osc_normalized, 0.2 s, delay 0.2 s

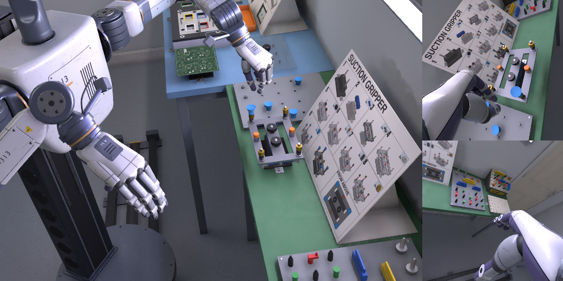R 478 -262 1129, 0 0 -100, 100 0 0, 96, tips 15 -12 123, 21 106 124, 4 106 125, -13 107 122, -28 104 102. L 460 338 972, 0 0 -100, -97 23 0, 0, tips 15 -37 124, 16 -58 126, 6 -44 74, -10 -40 66, -22 -39 59. Base. Camera 934 -709 1754, -40 65 -64, 89 45 -10

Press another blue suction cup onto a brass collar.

[0.000, 0.000, 0.000, 0.000, 0.000, 0.000, -1.00, 0.000, 0.000, 0.000, 0.000, 0.000, 0.000, 0.000, 0.000, 0.000, 0.000, 0.000, 0.000, 0.000, 0.000, 0.000, 0.000, 0.000, 0.000, 0.000, 0.000, 0.000, 1.00, 0.000, 0.000, 0.000, 0.000, 0.000, 0.000, 0.000, 0.000, 0.000, 0.000, 0.000, 0.000, 0.000, 0.000, 0.000, 0.000, 0.000, 0.000]
